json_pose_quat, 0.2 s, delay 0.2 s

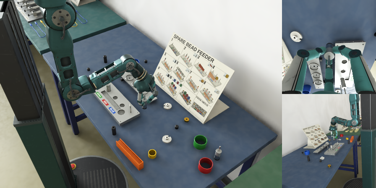R 384 39 99, 0 -1 -100, -99 16 0, 19, tips 0 -17 152, 16 9 152, -15 9 152. Base. Camera 187 -930 1078, 13 72 -69, 98 -20 -1
{"arm": {"position": [0.384, 0.039, 0.099], "rotation": [0.003, 0.647, -0.763, 0.003], "gripper": 0.019, "thumb": [0.000, -0.017, 0.152], "index": [0.016, 0.009, 0.152], "middle": [-0.015, 0.009, 0.152]}, "base": [0.000, 0.000, 0.000]}

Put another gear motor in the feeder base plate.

{"arm": {"position": [0.315, 0.115, 0.102], "rotation": [0.001, 0.727, -0.686, 0.000], "gripper": 0.004, "thumb": [0.000, -0.001, 0.145], "index": [0.000, -0.001, 0.142], "middle": [0.003, -0.002, 0.142]}}
